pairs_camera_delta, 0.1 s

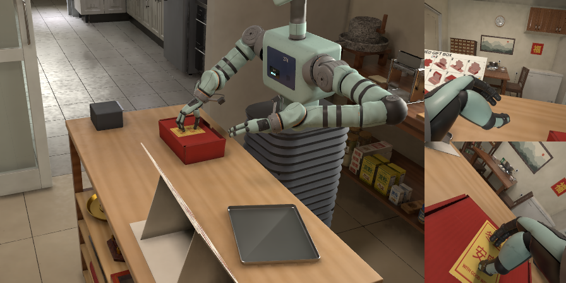R -90 -51 1824, -8 90 43, -89 14 -44, 36, tips 12 11 105, 18 61 106, 4 60 105. L 73 -32 1550, -76 25 60, 58 -14 80, 27, tips 13 -19 105, 18 -59 105, 3 -59 105. Base. Camera 877, 5 -89 -46

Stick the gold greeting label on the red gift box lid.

R: position x=+0 y=+3 z=+1 rotation rx=+0.1 ry=+0.0 rz=+0.1 grip=-5 thumb thumb_x=+1 thumb_y=+2 thumb_z=+0 index index_x=+0 index_y=-1 index_z=-1 middle middle_x=+0 middle_y=+1 middle_z=+0 | L: position x=-1 y=+0 z=+0 grip=-1 thumb thumb_x=+0 thumb_y=+0 thumb_z=+0 index index_x=+0 index_y=+1 index_z=+0 middle middle_x=+0 middle_y=+0 middle_z=+0 | base forward=+0 left=+0 turn_left=+0.0
